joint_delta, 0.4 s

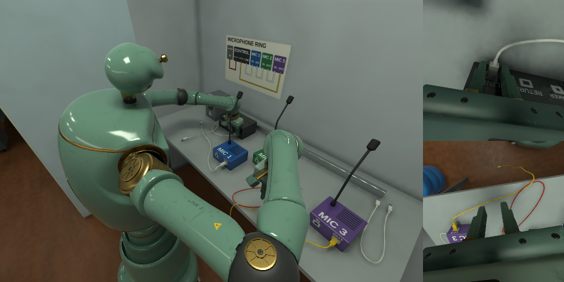R joints 130 70 -115 123 134 -106 65, 407 -324 999, 0 0 -100, -32 95 0, 27. L joints 79 34 -76 78 94 -98 88, 610 231 844, 18 4 -98, -26 96 -1, 27. Torso joints 281. Base. Camera 104 -593 1507, 31 74 -60, 92 -40 -2

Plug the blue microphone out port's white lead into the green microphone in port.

R500500500501500500501500 L534541500579544449586492
